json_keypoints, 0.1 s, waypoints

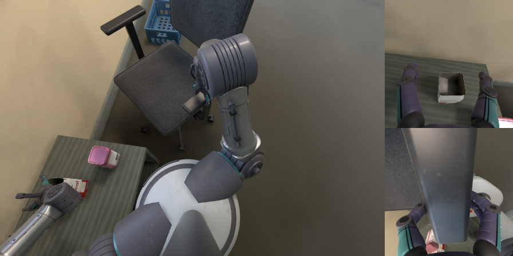R 281 -270 246, 0 0 -100, -99 -12 0, 54, tips 0 -34 96, 8 31 97, -8 31 97. L 324 360 244, 59 65 -47, 74 -67 0, 83, tips 0 50 96, 8 -49 97, -8 -49 97. Camera 25 -33 815, 29 -22 -93, -60 -80 0
{"right": {"points": [281.6, -270.3, 366.1, 317.9, -265.3, 246.1, 244.7, -274.2, 246.2], "thumb": [0.0, -33.9, 95.8], "index": [7.6, 31.3, 96.7], "middle": [-7.6, 31.2, 96.7]}, "left": {"points": [252.5, 281.5, 301.0, 361.9, 324.9, 244.3, 285.6, 394.4, 244.4], "thumb": [0.0, 50.0, 96.0], "index": [7.6, -49.3, 96.7], "middle": [-7.6, -49.3, 96.7]}}

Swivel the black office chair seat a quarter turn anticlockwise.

{"right": {"points": [282.4, -314.5, 365.9, 311.0, -306.5, 245.8, 253.9, -323.2, 245.9], "thumb": [0.0, 3.1, 83.8], "index": [7.6, 0.3, 88.7], "middle": [-7.6, 0.1, 87.7]}, "left": {"points": [252.2, 282.1, 301.5, 361.5, 324.9, 244.2, 285.6, 394.8, 244.4]}}
